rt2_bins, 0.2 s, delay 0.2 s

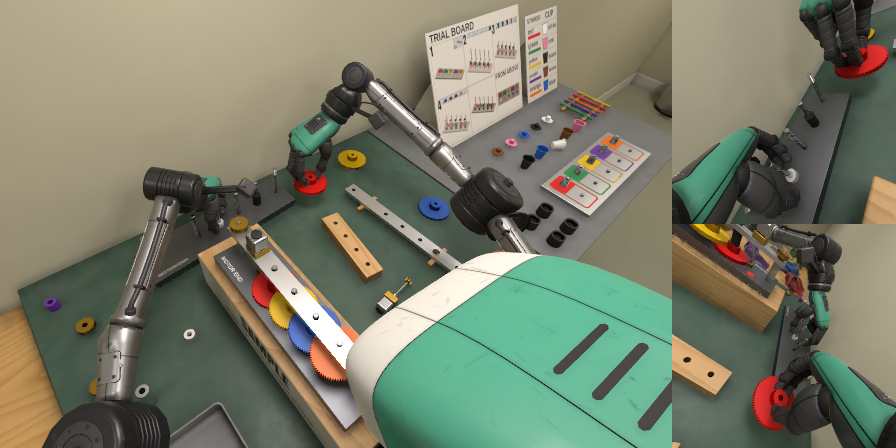R 685 -183 78, 0 0 -100, 14 99 0, 16, tips 15 30 125, 24 62 126, 6 61 125, -10 43 56, -22 42 50. L 723 24 37, 0 -4 -100, -84 54 -2, 34, tips 15 -21 124, 24 -70 125, 6 -70 125, -10 -40 66, -21 -39 60. Base. Camera 201 189 621, 48 -46 -75, -62 -78 8

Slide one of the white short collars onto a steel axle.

0 128 128 128 128 128 128 253 128 128 128 128 128 128 128 128 128 128 128 128 128 128 128 129 128 144 128 128 128 170 128 127 128 128 128 128 128 128 128 128 128 128 128 128 128 128 128 128
